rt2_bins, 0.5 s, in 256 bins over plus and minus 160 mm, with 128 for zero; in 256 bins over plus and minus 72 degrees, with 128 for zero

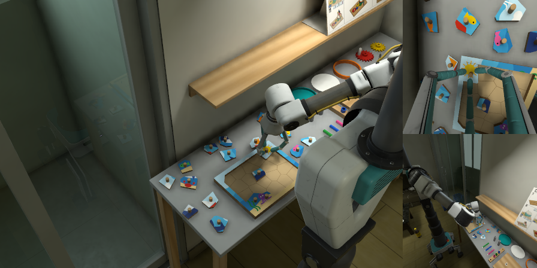R 474 -306 37, 17 -7 -98, -91 36 -19, 24, tips 0 -17 199, 18 10 199, -15 9 199. Base. Camera -224 515 1262, 54 -41 -73, -64 -77 -4

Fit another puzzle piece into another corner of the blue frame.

0 154 85 142 125 120 130 213 128 126 128 127 127 128 128 128 128 128 128 128
